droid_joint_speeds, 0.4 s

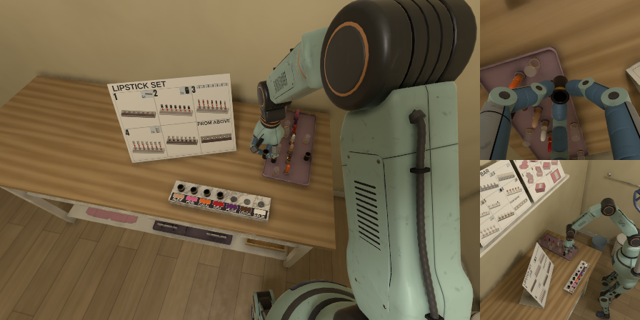R joints -11 34 101 -3 39 -12, 494 93 119, 0 -1 -100, 91 42 0, 16, tips 0 -16 146, 14 8 146, -14 8 146. Torso joints 305. Base. Head -3 56. Camera 41 206 746, 56 -3 -83, -5 -100 0

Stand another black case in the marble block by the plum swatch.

[-0.35, -0.18, 0.42, -0.10, -0.23, 0.06, 0.99, 0.000, 0.000, 0.000, 0.000, 0.000, 0.000, 0.000, 0.000, 0.000, 0.000, 0.000, 0.000, 0.000, 0.00, 0.00]
